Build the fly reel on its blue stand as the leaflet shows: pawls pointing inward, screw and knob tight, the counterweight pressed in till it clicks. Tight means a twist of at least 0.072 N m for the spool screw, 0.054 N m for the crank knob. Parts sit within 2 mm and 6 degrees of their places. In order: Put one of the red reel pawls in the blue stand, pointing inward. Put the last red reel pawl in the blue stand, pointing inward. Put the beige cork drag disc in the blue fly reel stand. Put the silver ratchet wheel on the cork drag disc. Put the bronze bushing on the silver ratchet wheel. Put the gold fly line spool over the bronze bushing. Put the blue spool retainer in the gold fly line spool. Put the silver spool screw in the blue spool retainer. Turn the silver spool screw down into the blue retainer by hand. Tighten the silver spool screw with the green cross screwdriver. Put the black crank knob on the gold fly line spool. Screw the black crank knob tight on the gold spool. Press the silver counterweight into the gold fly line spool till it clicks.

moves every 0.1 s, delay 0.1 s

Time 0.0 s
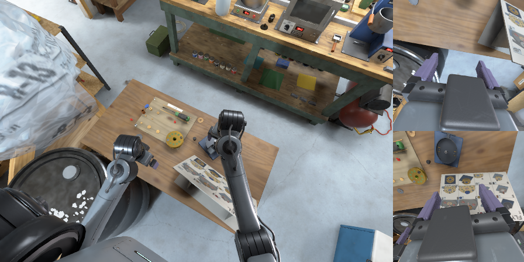C568 R530677308499600502588502452094e543642223 L448690296499600498588500453094e417645210

hold
R504502497
R510506492
R520509482500504500500
R531511473500511500500
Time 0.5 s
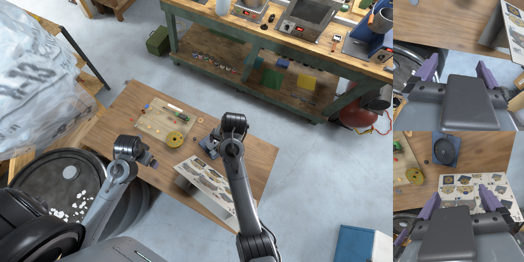C568 R533679306499600502587502451094e544643221 L448690296499600498588500453094e417645210

R540509465500519500500
R545505461500526500500
R548502460500530500500
R548502459499531500500
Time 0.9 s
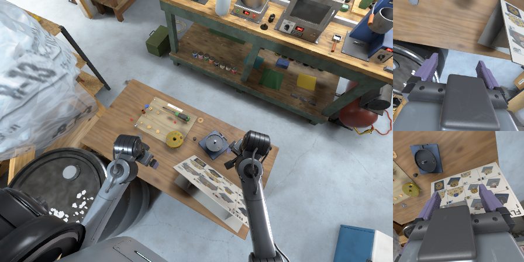C568 R551682290500600503567502426094e552648207 L448690296499600498588500453094e417645210

R548502459499530500500
R548501460499530500500
R545500463500529500500
R542500465500526499500
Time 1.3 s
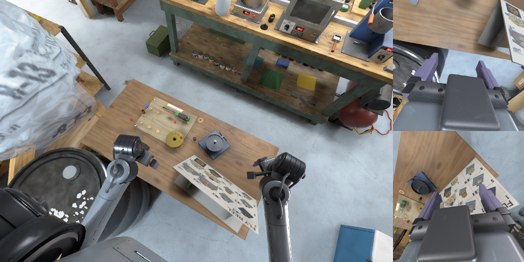C568 R571682272500600502526502404094e561650191 L449690296499600498588500453094e417645210

R534500471499518499500
R524500481499509500500
R513500490
hold
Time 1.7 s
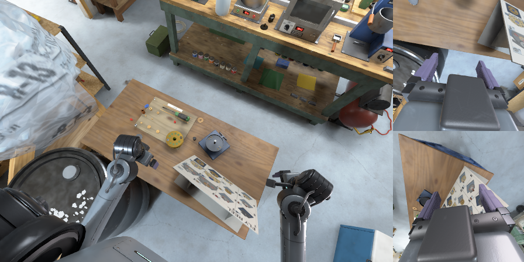C568 R584682262501600502504502400094e565650181 L448690296499600498588500453094e417645210

hold
hold
hold
hold
L500499501500497500500
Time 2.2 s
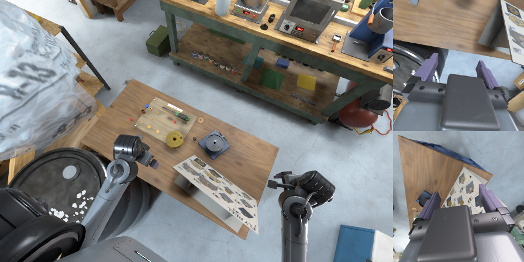C568 R585682261501600502504502400094e565650180 L448690296499600498588500453094e417645210

L499498504500491499500
L499496508501484499500e507503504
L499493512501476498500e509504506
L498491515501469497500e511505508
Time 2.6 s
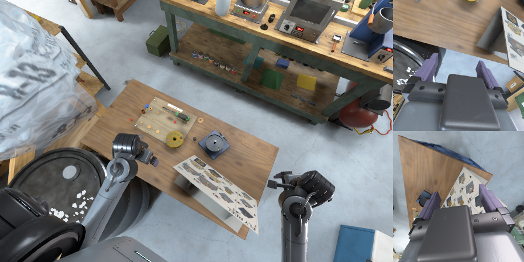C568 R585682261501600502504502400094e565650180 L448689298500600499594499465094e418645211

L500492518501465497500e511506513
L511495527499468498500
L519497536498472499500
L520495541498474500500
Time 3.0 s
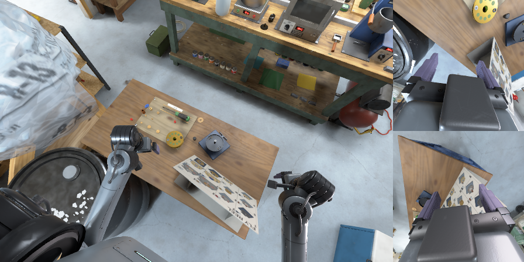C568 R585683261501600501504501400094e565650181 L449686306504600500599496513094e422649219

L517493538498476501500
L513492534498478502500
L509491529499481502500
L505493522500486502500
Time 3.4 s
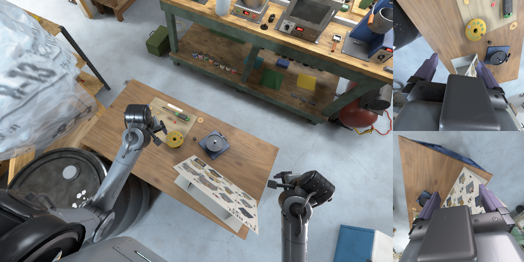C568 R585682261501600502504502400094e565650180 L456683322503600499587498549094e423652241

L503496513500491501500
L501498505
hold
hold
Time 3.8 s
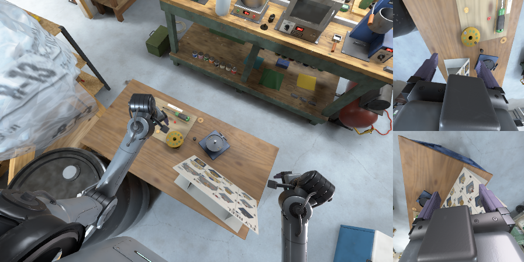C568 R585682261501600502504502400094e565650180 L457681329501600499579500561094e424651249

B502500501
B511500503
B524500506
B538499509
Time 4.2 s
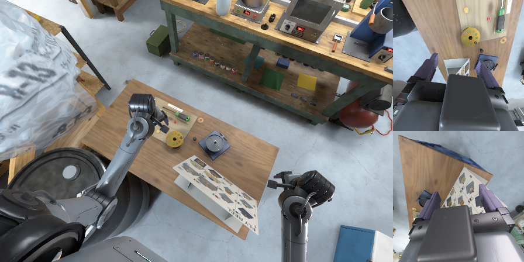C568 R580681258501600501505501400094e561648178 L452680325501600498579500562094e420650246

B549499511
B556499513
B559499514
B559500514
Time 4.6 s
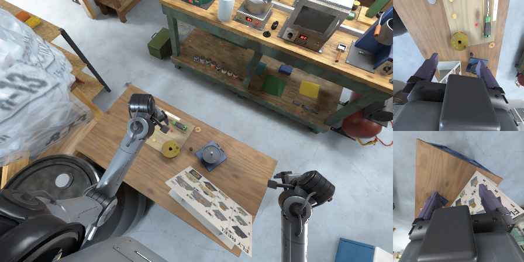C568 R584682262501600502505502400094e565650181 L456681329501600499579500562094e423651249

B554500513
B546500512
B535499509
B521499505
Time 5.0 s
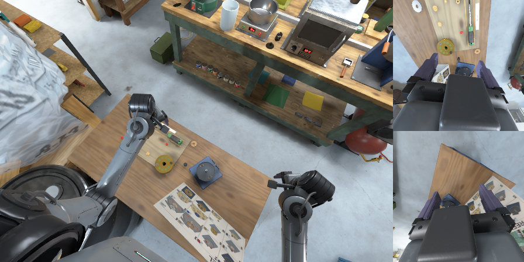C567 R584682263501600502505502400094e565649182 L456680330501600499579500561094e423651250

B508500502
hold
hold
hold
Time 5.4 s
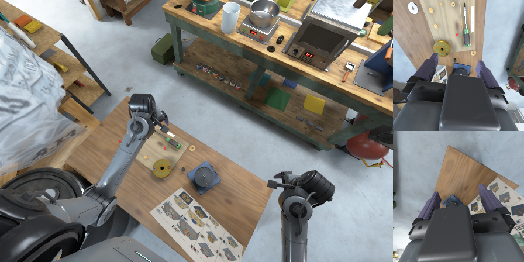C568 R580682259501600501505501400094e560649178 L452680326501600499579500561094e419651246

hold
hold
R500503500 L500503500
R500510500e500509500 L500510500e500509500
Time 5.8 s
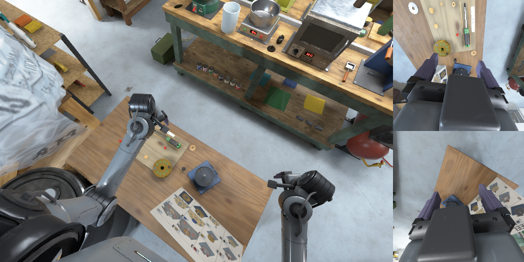C568 R580682259501600502505502400094e560649178 L452681326501600499579500561094e419651246

R500518500e500518500 L500518500e500518500
R500522499e500522500 L500522500e500522500
R500522500e499521500 L500522500e500521500
R500518500e501520500 L500518500e499520501
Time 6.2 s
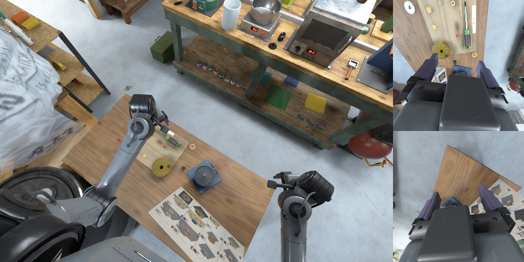C568 R582689261501600502505502400094e563654180 L454687327501600499579500562094e422656247

R500511500e503515500 L500511500e499515501
hold
hold
hold
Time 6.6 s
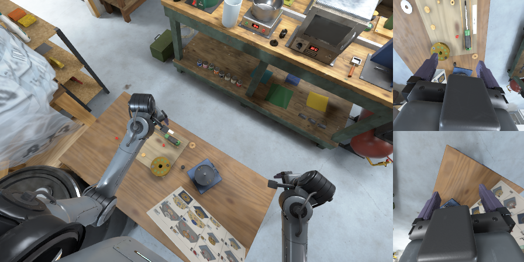C568 R581679263501600502505502400094e561647182 L453678329501600499579500561094e419649250

hold
hold
L499509500500501500460
L499519499500504500460
L499532499500510500460
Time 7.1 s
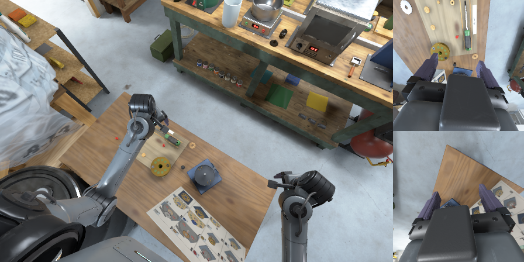C568 R579685261501600502504502400094e559652180 L451684328501600499580500561094e418654248

L498542500500515500500
L498547501500519500460
L499549501501520500460
L499549501501520500472
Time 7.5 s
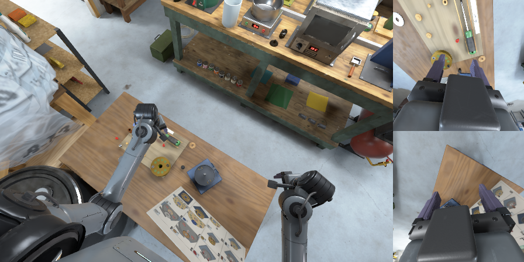C568 R579685261501600502504501400094e559652180 L451701329501600498591500542056e424654243

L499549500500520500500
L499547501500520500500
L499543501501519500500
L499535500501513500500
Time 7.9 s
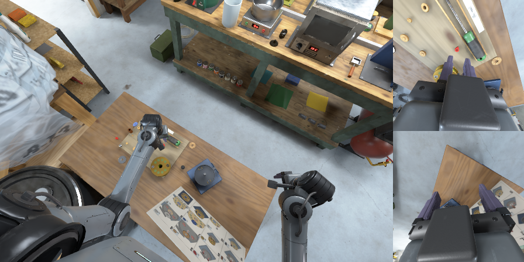C568 R579685261501600502504502400094e559652180 L451723329500600497599500513028e431655242

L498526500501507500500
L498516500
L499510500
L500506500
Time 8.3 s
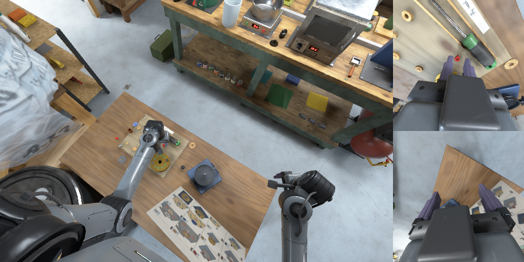C568 R579685261501600502504502400094e559652180 L450735329500600498600500499028e432655243

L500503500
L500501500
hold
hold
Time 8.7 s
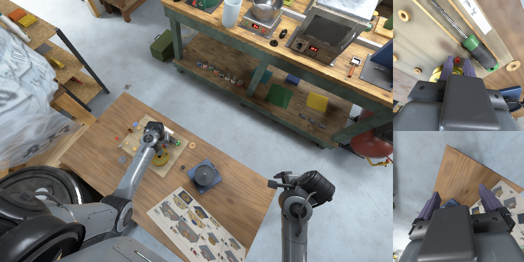C568 R579685261501600502504502400094e559652180 L450737329500600498600500500028e432654244

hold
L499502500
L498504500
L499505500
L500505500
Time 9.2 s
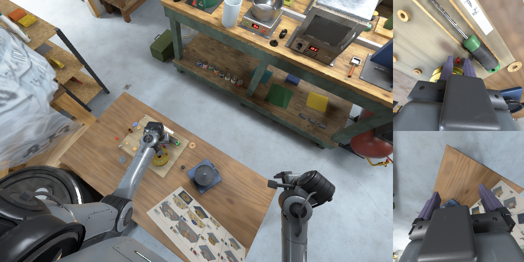C568 R579685261501600502504502400094e559652180 L450738329500600498600500500028e432654244

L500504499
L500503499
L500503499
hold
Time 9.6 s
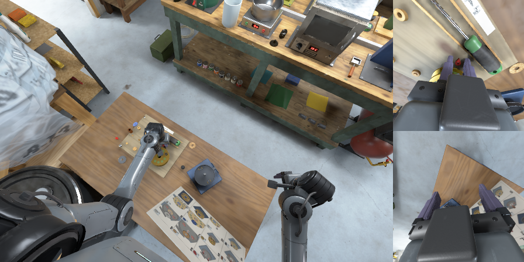C568 R579685261501600502504502400094e559652180 L450740329500600498600500500028e432654244

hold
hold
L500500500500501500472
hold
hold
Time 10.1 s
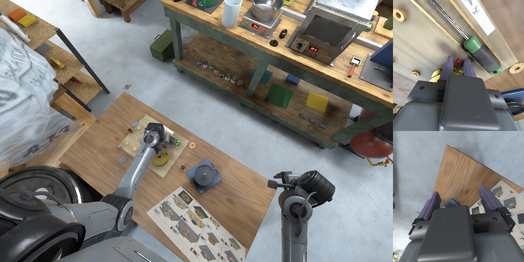C568 R579685261501600502504502400094e559652180 L450740329500600498600500499028e433654244

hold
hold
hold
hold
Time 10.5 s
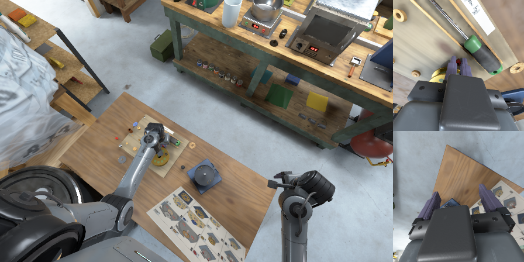C568 R579685261501600502504502400094e559652180 L450740329500600498600500499013e432654244

hold
L500496500
L502488499
L509481494500498500500
L520477485500494500500
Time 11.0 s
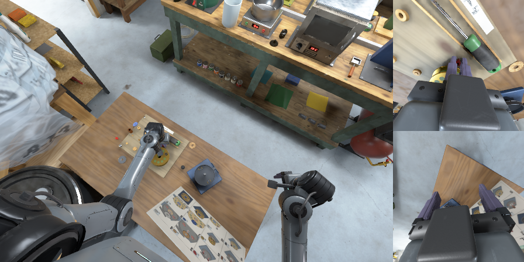C568 R579685261501600502504502400094e559652180 L450738329500600498600500499013e432655243

L530479475499491500500
L538484468499489500500
L541488466500488500500
L542491466500488500500
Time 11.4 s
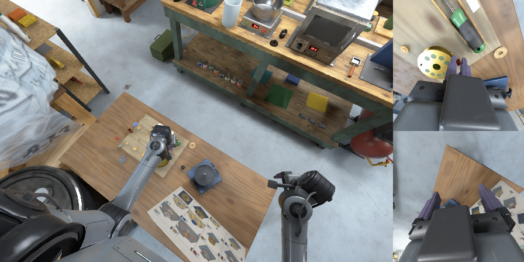C568 R579685261501600502504501400094e559652180 L462729319500600498599500511013e431654236

L542492466499488500500
L543491466500487500500
L543491466500487500500
L542491467499488500500
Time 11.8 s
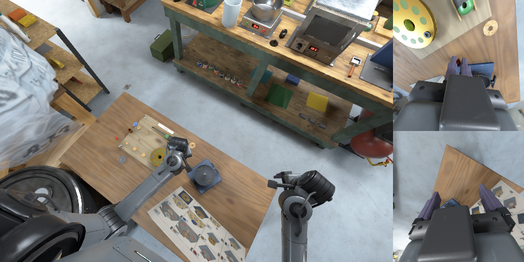C568 R579685261501600502504501400094e559652180 L481725303500600499595500530013e428654234

L542490468499488500500
L542490468500488500500
L539494469500489500500
L535500472500491499500
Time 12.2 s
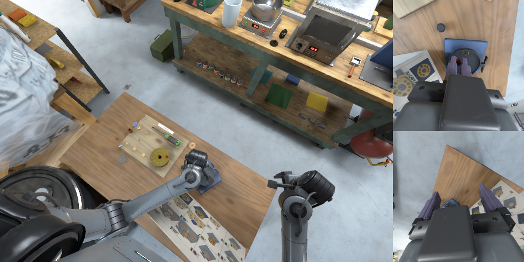C568 R579685261501600502504501400094e559652180 L499721289500600499588500548013e431655238

L527508478500494499500
L515516488
L505519496
L500515499500500500500
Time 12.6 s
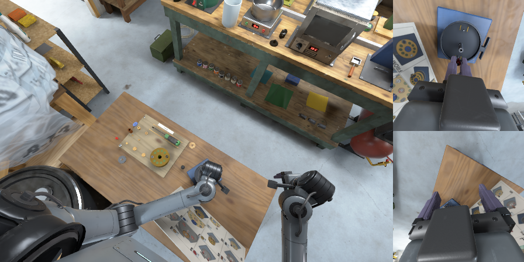C568 R579685261501600502504501400094e559652180 L511724279501600499583500556013e439654237

L500510500
L500506501
L500504500
hold
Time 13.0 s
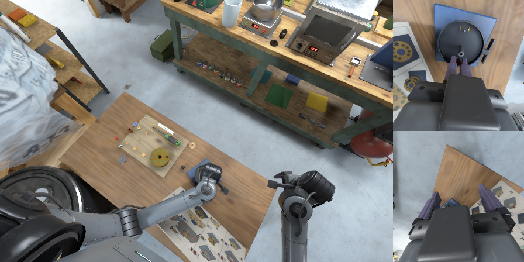C568 R579685261501600502504502400094e559652180 L511729279501600499583500556013e442653234

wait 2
L500500500
L501501499
L502503499
L502503499500501500500
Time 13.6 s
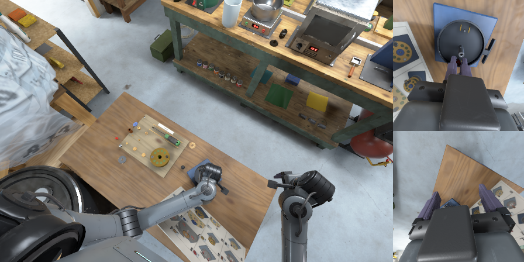C568 R579685261501600502504502400094e559652180 L511730279501600499583500556013e442653233

L501503499
L500503500
L500503500
L501502500
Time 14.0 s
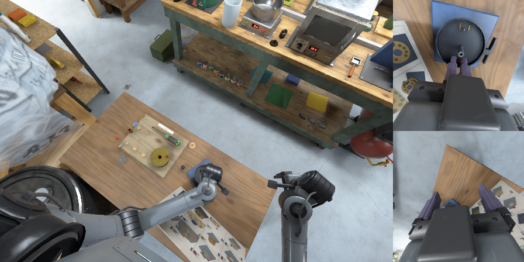C568 R579685261501600502504502400094e559652180 L511731278501600499583500555013e443653233

L501503500
L500503500
L500500500
hold
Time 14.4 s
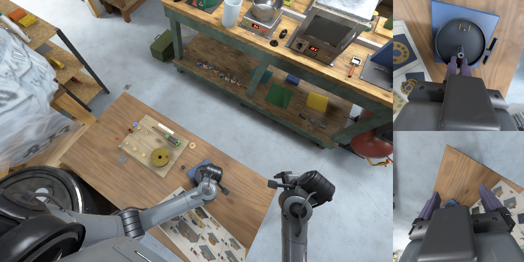C568 R579685261501600502504502400094e559652180 L511732278501600499584500555013e444653233

hold
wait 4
L500502500
L500503499
L501504499
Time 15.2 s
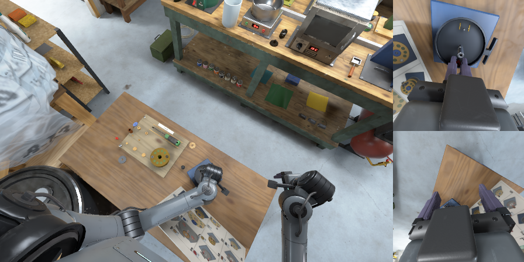C568 R579685261501600502504502400094e559652180 L512732278501600499583500555013e443653232

L501504500
L500503500
L500503500
hold
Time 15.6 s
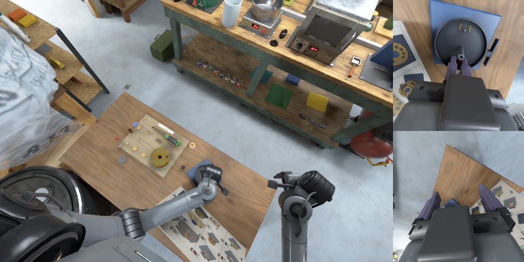C568 R579685261501600502504502400094e559652180 L511733278501600499583500555013e444653232

hold
L500500500
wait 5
L501500500500500500514
L501500500500500500512
hold
hold
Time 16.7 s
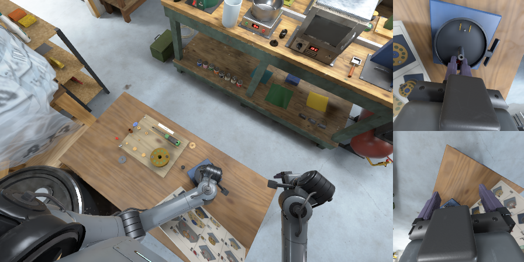C568 R579685261501600502504502400094e559652180 L511733278501600499583500555013e444653232

hold
hold
L501495499
L501487499
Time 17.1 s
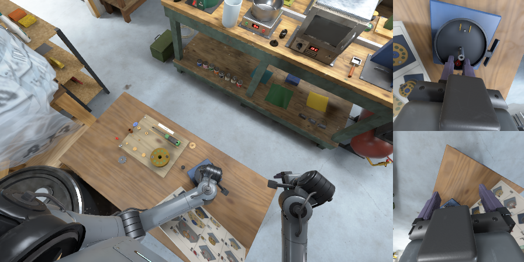C568 R579685261501600502504502400094e559652180 L511733278501600499583500555024e444653232

L501477500
L498470501
L489471506
L475480512499499500500
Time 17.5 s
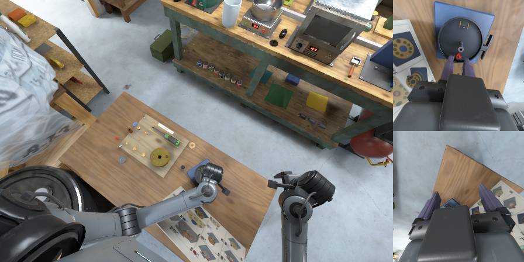C568 R579685261501600502504502400094e559652180 L511724278501600499584500555025e440654236

L463490517499498500500
L455498520500496501500
L452503522500495501500
L450506524500496500500
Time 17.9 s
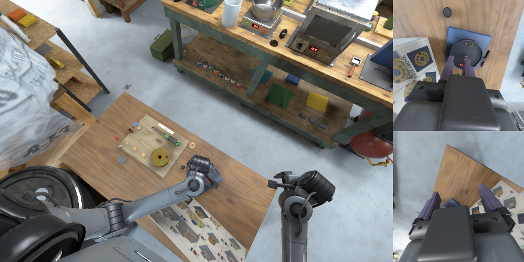C568 R579685261501600502504502400094e559652180 L497718285501600498582500558025e428655238

L450507524500496500500
L452508523500495500500
L453508523500495500500
L452508522500496501500
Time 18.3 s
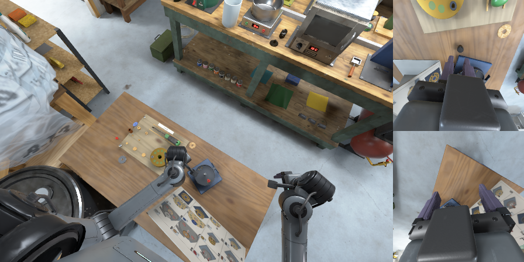C568 R579685261501600502504502400094e559652180 L475721296502600498577500563025e424653228

L451508522501496501500
L451507521501495500500
L452507521500495500500
L453507523500495501500
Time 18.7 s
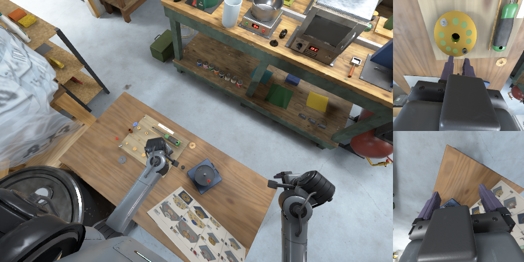C568 R579685261501600502504502400094e559652180 L453725305502600498573500569025e429653223

L454507523501495501500
L454506521501495500500
L454506520500496500500
L452505521500496501500
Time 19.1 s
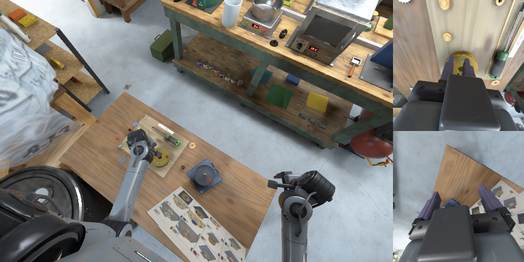C568 R579685261501600502504502400094e559652180 L433728315502600499567500574025e435653228

L450504522500495501500
L450504521500495500500
L451504522500495500500
L452504523501495501500
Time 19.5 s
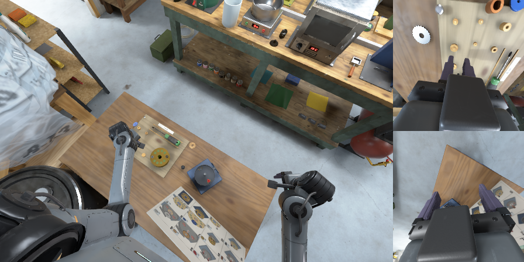C568 R579685261501600502504502400094e559652180 L411730324502600498562500578025e435654240

L452505524501496501500
L452507523500497500500
L458509519500497500500
L469511514
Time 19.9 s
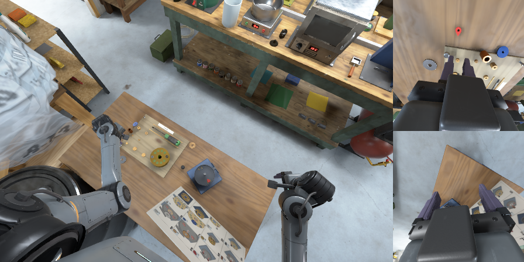C568 R579685261501600502504502400094e559652180 L390733334502600499557500582025e428653256

L482512508
L492511504
L498508501
L500506500
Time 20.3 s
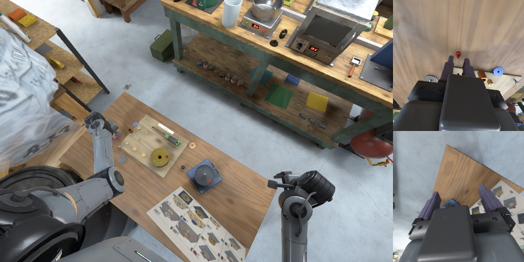C568 R579685261501600502504502400094e559652180 L380738338502600499556500583025e423651265

L500503500
L500501500
hold
hold
hold
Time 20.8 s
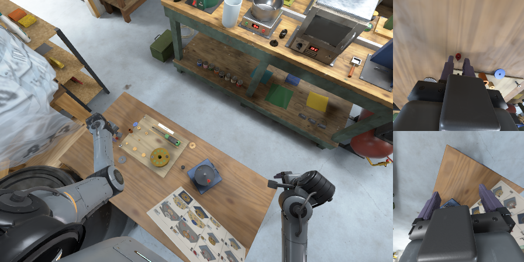C568 R579685261501600502504502400094e559652180 L380739338502600499556500583025e423651266

hold
L499501500500504500500
L499503499500509500500
L499503499500511500500
L499503499500510500500
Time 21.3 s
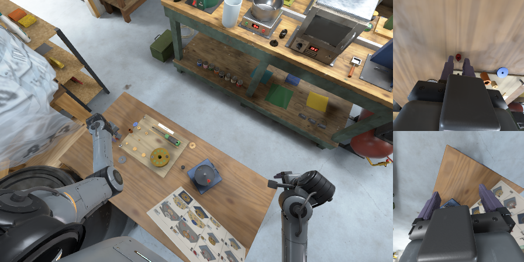C568 R579685261501600502504502400094e559652180 L380740338502600499563500578025e422651265

L499504499500506500500
L499504500
L500504501
L500504501
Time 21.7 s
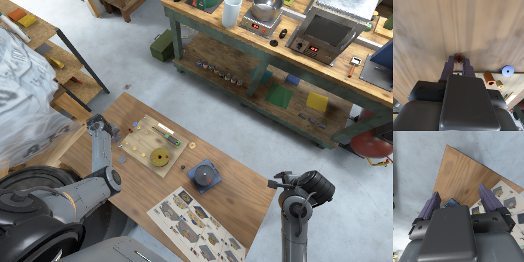C568 R579685261501600502504502400094e559652180 L380742338502600498569500573025e421651265

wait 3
L500500500500500500475
hold
L500500500
hold
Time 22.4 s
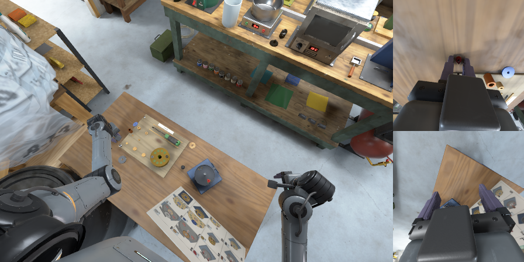C568 R579685261501600502504502400094e559652180 L380743338502600498568500573025e421650266

hold
hold
hold
hold
L500496500
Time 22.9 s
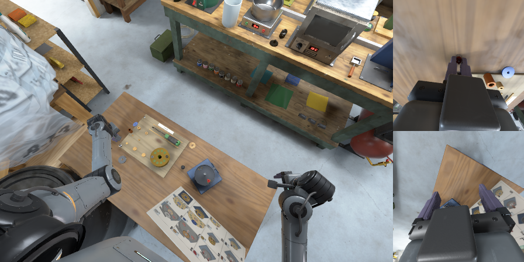C568 R579685261501600502504502400094e559652180 L380743338502600498568500573012e421650266

L501487500
L508480497
L521478492500501500500
L535481487500502500500
